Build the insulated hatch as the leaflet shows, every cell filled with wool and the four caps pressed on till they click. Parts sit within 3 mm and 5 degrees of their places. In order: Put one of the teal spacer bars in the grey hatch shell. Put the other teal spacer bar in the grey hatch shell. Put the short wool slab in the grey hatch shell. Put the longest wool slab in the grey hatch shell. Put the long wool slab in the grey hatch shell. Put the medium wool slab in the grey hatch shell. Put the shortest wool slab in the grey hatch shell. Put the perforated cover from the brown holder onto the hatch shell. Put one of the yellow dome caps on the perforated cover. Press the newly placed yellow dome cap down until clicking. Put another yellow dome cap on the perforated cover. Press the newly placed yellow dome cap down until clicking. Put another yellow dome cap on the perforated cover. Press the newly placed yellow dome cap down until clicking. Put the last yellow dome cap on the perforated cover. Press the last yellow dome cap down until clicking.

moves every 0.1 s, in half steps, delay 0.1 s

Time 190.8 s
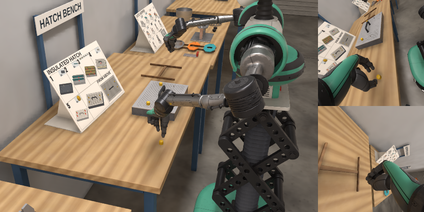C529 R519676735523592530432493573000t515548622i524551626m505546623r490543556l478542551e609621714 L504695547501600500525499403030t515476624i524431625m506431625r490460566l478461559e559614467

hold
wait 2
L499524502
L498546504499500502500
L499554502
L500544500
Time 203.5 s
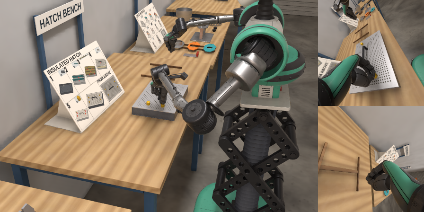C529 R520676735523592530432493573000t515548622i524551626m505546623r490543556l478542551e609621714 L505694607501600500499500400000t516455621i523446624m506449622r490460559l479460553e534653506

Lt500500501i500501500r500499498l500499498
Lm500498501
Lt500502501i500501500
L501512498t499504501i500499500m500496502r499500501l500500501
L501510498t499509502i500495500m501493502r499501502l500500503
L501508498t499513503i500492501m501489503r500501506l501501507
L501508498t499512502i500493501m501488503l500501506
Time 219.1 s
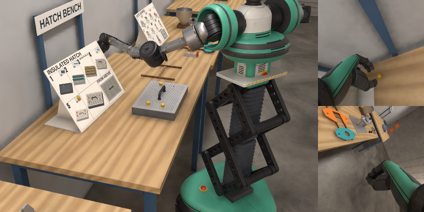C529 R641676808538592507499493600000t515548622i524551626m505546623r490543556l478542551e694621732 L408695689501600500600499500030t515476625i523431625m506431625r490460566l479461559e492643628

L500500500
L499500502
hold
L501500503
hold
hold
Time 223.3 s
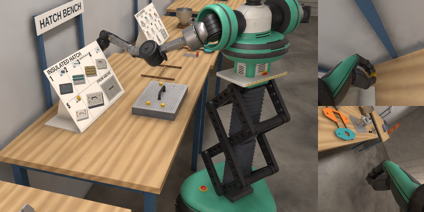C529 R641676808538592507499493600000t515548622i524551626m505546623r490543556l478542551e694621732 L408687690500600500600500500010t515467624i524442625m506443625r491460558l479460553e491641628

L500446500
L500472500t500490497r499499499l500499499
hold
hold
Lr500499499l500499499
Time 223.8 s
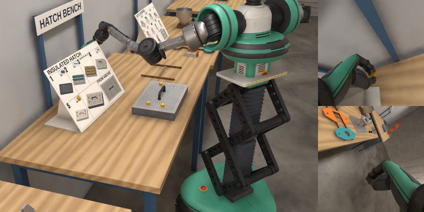C529 R641676808538592507499493600000t515548622i524551626m505546623r490543556l478542551e694622732 L408680690501600500600499500009t515467624i524442625m506443625r490458556l478458551e491640628

hold
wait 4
L512496524
L526492550
L552490564e507502526
L575492555
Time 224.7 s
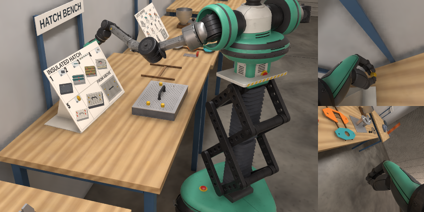C529 R641676808538592507499493600000t515548622i524551626m505546623r490543556l478542551e694622732 L413679698501600500600499500009t515467624i524442625m506443625r490458556l478458551e491640632

L594496523
L602498486
L604498462
L604500458
L604500458
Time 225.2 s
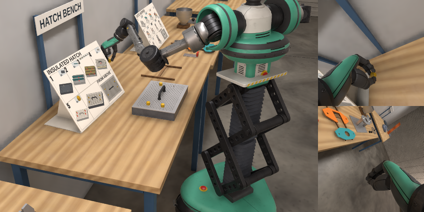C529 R641676808538592507499493600000t515548622i524551626m505546623r490543556l478542551e694622732 L438678696499600500600501500009t515467624i524442625m506443625r490458556l478458551e494648618

L604500458e508506434
L604500458e508502438
L602500457
L588500463
L570500471
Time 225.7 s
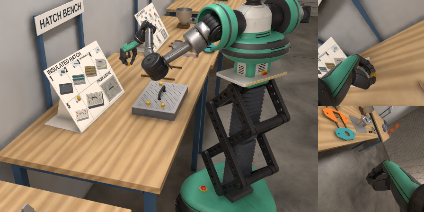C529 R641676808537592507499493600000t515548622i524551626m505546623r490543556l478542551e694621732 L464678686499600500600501500009t515467624i524442625m506443625r490458556l478458551e496649603

L541500483
hold
hold
hold
hold
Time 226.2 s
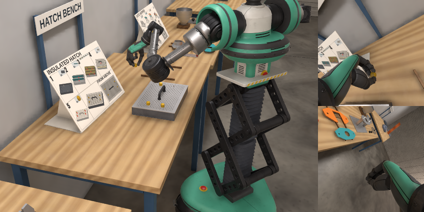C529 R641676808538592507499493600000t515548622i524551626m505546623r490543556l478542551e694621732 L469678684500600499600500500009t515467624i524442625m506443625r490458556l478458551e497650601

B498496502
B494490508
B489482515
B485475521
B481468525
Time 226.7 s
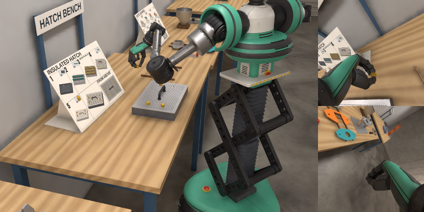C529 R642676809538592508495493600000t515548622i524551626m505546623r490543556l478542551e698621736 L475679679501600499600499504009t515467624i524442625m506443625r490458556l478458551e506650597

B478463529
B476459533
B476458534
B476459534
B477461532
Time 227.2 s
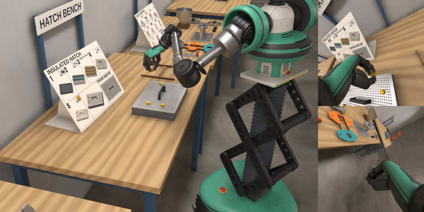C529 R647676814536592513484493598000t515548622i524551626m505546623r490543556l478542551e711621747 L496678666500600499599500515009t515467624i524442625m506443625r490458556l478458551e535650588

B479464529
B482469524
B486476519
B490484513
B495492507
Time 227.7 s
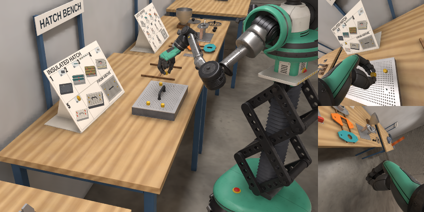C529 R650676818535593515476493597000t515548622i524551626m505546623r490543556l478542551e718621756 L511678658500600499597500523009t515467624i524442625m506443625r490458556l478458551e557649583

hold
hold
hold
hold
hold
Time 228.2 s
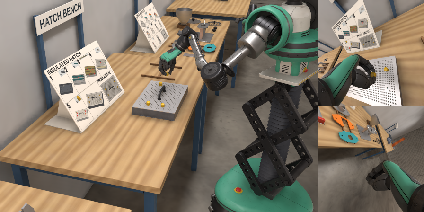C529 R649676818535592516476493597000t515548622i524551626m505546623r490543556l478542551e718621757 L511678657501600499597500523009t515467624i524442625m506443625r490458556l478458551e558649583

hold
L510500503500508500500
L521502507500516500500
L531508510500522500500
L537516511500526500500
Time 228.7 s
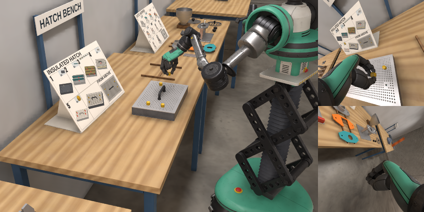C529 R649676818535592516476493597000t515548622i524551626m505546623r490543556l478542551e718621756 L515679658500600499599500514009t515467624i524442625m506443625r490458556l478458551e558649581

L533534511500524500500
L527548510500520500500
L515554506
L506548501500504500500
L502530501
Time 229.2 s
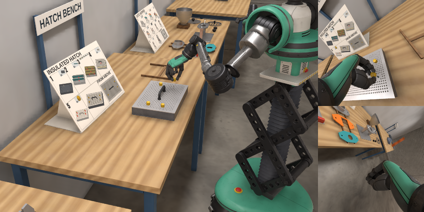C529 R649676818535592516476493597000t515548622i524551626m505546623r490543556l478542551e718621756 L520690660500600499600500500009t515467624i524442625m506443625r490458556l478458551e562650577

L500510500
hold
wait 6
L501498498
L502498496
hold
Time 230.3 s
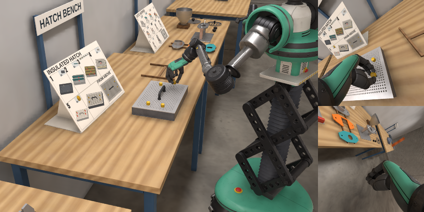C529 R649676818535592516476493597000t515548622i524551626m505546623r490543556l478542551e718621756 L521691660500600499600500500009t515467624i524442625m506443625r490458556l478458551e562650576

hold
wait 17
L497504501
L493508501
hold
L498502499
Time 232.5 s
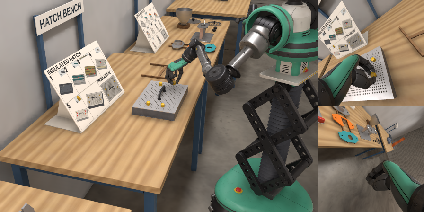C529 R649676818535592516476493597000t515548622i524551626m505546623r490543556l478542551e718621756 L520693660500600499600500500009t515467624i524442625m506443625r490458556l478458551e562650576

L502504501
L500506500
L500508500
L501506498
L503506499
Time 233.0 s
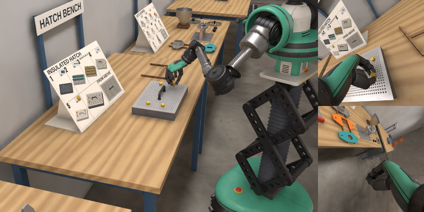C529 R649676818535592516476493597000t515548622i524551626m505546623r490543556l478542551e718621756 L520694660500600499600500500009t515467624i524442625m506443625r490458556l478458551e563651576

L503508499t501489496m501504498r500499500
hold
hold
hold
hold
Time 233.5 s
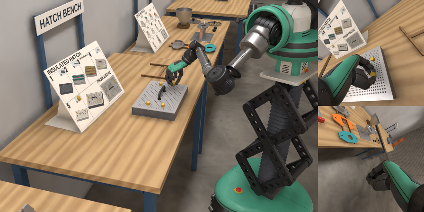C529 R649676818535592516476493597000t515548622i524551626m505546623r490543556l478542551e718621756 L520694660500600499600500500009t515466623i524441625m507442625r490457556l478458551e563651576

hold
hold
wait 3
L502494501
L503484499
L500484500
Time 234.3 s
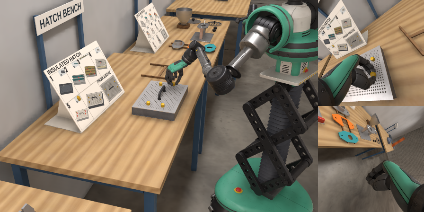C529 R649676818535592516476493597000t515548622i524551626m505546623r490543556l478542551e718621756 L520693660500600499600500500010t515466623i524441625m507442625r490457556l478458551e562651576

hold
hold
hold
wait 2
Lt502490498i498507498m499505498
hold
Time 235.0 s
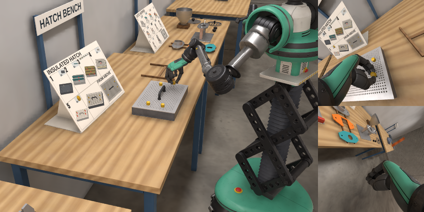C529 R649676818535592516476493597000t515548622i524551626m505546623r490543556l478542551e718621756 L520692660500600499600500500010t515466623i524441625m507442625r490457556l478458551e562650576

hold
hold
hold
hold
hold
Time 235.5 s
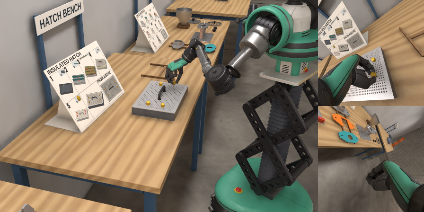C529 R649676818535592516476493597000t515548622i524551626m505546623r490543556l478542551e718621756 L520692660500600499600500500010t516467624i523441625m506442625r490457556l478458551e562650576

hold
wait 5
Lt500489496i499506498
hold
hold
hold
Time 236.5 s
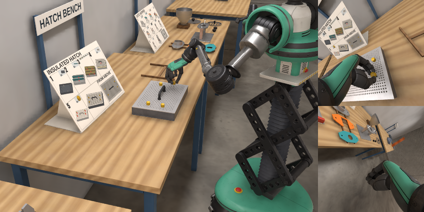C529 R649676818535592516476493597000t515548622i524551626m505546623r490543556l478542551e718621756 L520692660500600499600500500009t515466624i523441625m506442625r490457556l478458551e562650576

hold
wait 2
L501504498
L501508498
L499508497
L500508500
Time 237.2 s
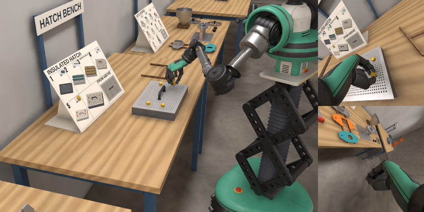C529 R649676818535592516476493597000t515548622i524551626m505546623r490543556l478542551e718621756 L520693660500600499600500500009t515466624i523441625m506442625r490457556l478458551e563651576

L500508500
L500508500
L501506498
L501506498
L500504500
